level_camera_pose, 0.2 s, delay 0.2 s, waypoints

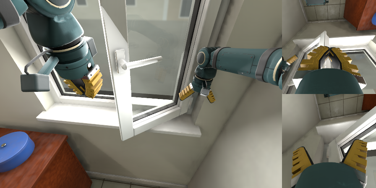R 245 355 429, 0 100 0, -99 0 12, 87. L -130 172 248, 1 97 22, -94 -7 32, 0. Camera 1592, 0 60 80, 100 0 0
R561589357500600500401500512087 L467543312501597522406493532000

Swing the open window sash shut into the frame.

L471542311501591542414480547000
